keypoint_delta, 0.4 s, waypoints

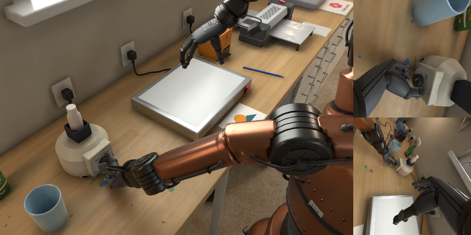R 70 425 669, 0 100 0, -99 0 -14, 81, tips 13 -10 103, 18 89 104, 3 89 105, -11 90 102. L -188 636 499, -56 12 82, 20 -94 27, 30, tips 13 -10 105, 13 -69 105, 5 -37 63, -8 -34 56. Camera 682, 0 68 73, 100 0 0

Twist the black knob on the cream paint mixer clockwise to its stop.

R500500500 L498500501499504498501495501t500497500i500502500m500500500r501500499
